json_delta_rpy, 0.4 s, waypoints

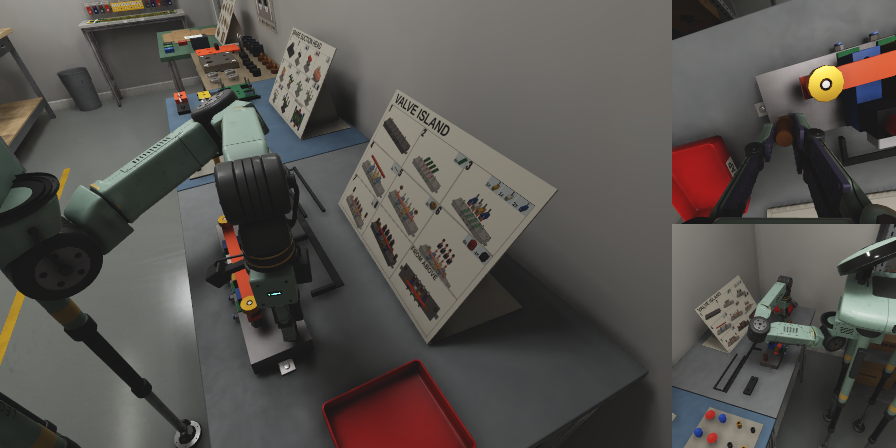R 531 -206 72, 0 0 -100, 27 96 0, 22. Base. Camera 500 -524 517, 27 72 -64, 91 -40 -6

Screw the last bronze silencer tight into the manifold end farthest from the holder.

{"arm": {"position": {"x": 0.1, "y": 0.0, "z": 0.1}, "rotation": {"roll": 0.0, "pitch": 0.0, "yaw": -48.0}, "grip": 0.17}}
